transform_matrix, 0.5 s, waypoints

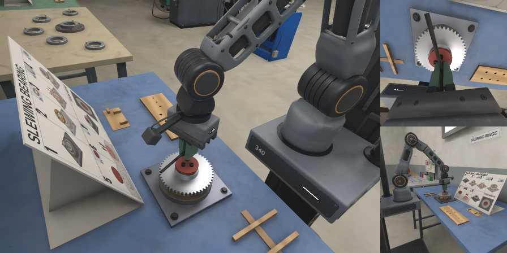R 426 -76 112, 1 0 -100, 32 -95 0, 5. Base. Camera 652 214 482, -47 -61 -63, -83 55 8
matrix: 0.948 0.319 0.012 0.426 0.319 -0.948 0.000 -0.076 0.012 0.004 -1.000 0.112; gripper: 0.005
base: 0.000 0.000 0.000

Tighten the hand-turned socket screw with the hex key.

matrix: 0.915 0.403 0.013 0.425 0.403 -0.915 0.001 -0.075 0.012 0.004 -1.000 0.114; gripper: 0.000
